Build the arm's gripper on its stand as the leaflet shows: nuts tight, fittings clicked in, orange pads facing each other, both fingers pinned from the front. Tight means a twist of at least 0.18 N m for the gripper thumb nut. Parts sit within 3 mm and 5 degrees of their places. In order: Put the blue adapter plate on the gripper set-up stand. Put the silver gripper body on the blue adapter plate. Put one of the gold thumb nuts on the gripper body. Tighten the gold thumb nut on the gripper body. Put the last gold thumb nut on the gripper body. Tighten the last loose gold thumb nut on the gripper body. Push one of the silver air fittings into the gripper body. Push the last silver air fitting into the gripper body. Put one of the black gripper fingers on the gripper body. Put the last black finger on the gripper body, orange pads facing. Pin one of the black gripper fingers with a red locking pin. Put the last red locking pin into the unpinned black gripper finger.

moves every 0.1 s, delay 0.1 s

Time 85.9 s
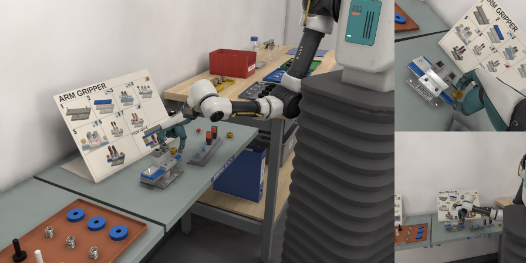C524 R477629508500600500404500528034t515522624i523571625m506571625r490540566l479539560e574596531

hold
hold
R501498498t500506500i500494500m500495500
Rt500512500i500488500m500489500
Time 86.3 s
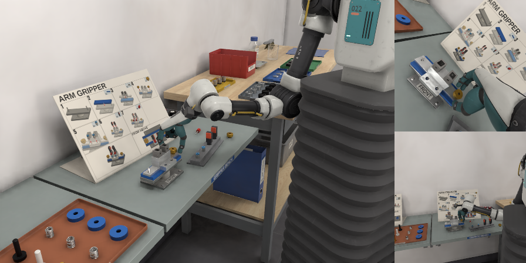C524 R477630508500600500403500525034t515522624i523571625m506571625r490540566l479539560e574596531

R501499499t500509500i500491500m500492500
Rt501508498i500497499m500497499r500500499l500500499
Rt502521492i499494497m499493496r500500497l501500498
R501499499499503500500t504532486i498487495m499487493l501500497
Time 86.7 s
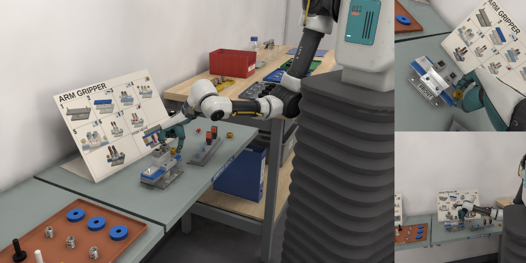C524 R477629508500600500403500525020t515529625i524563626m507564626r490540566l478539559e574596531

R500499499499516500500t504532486i498486495m499486493r500500497
R499498499500531500500t504532486i497484494m500484493r500500497l501500497
R499498500501539500500r500500497
R500498500501540500500t508532486m499484493r500500497l500501498
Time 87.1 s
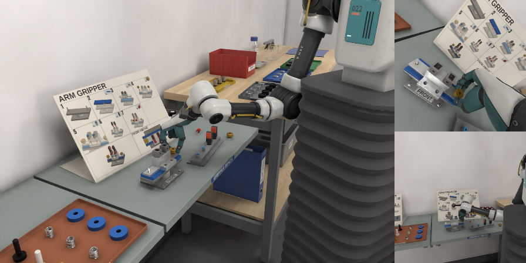C524 R477630508500600499411501546016t512532624i524562625m506563624r490540562l479539556e573596526

R501498500500540500500t511532486i497486495r500500497l500500498
R501498501500537500500
R501498501501524500500t515532486r500501498l500501498
hold
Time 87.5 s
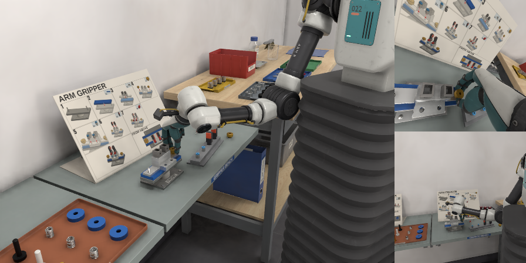C524 R477630508500600499450500587015t507532623i524561624m506563624r490540559l479539553e564592515

hold
Rt517533485r499501499l500501499
hold
Rt518533485r500501499l500501499
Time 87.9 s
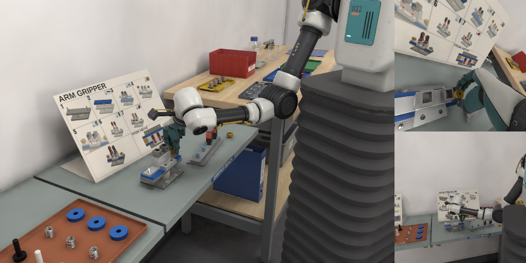C524 R477630508500600500457500590015t507532623i524561624m506563624r490541557l479541552e563591514

Rt514525491i498489496m500488495
R501498500t505509498i499496499m500496499
Rt499499500i500501500m500501500r500499501l500499501
Rt500497500i500503500m499503500
